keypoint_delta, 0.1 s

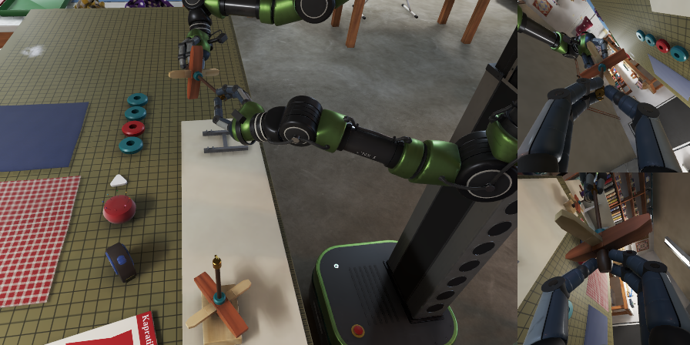R -161 479 877, -10 10 -99, -29 -95 -6, 13, tips 0 -16 145, 12 15 145, -12 13 146. L -68 474 729, -55 4 83, -60 67 -43, 0, tips 0 8 145, 12 -9 146, -12 -9 147. Base. Camera 712, 3 70 72, 100 -4 0

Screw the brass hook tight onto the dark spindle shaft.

R500500500496488500503512501t500516494i500488496m500489496 L502500501497490499498509499t500492496i500506498m500508497 B500500500
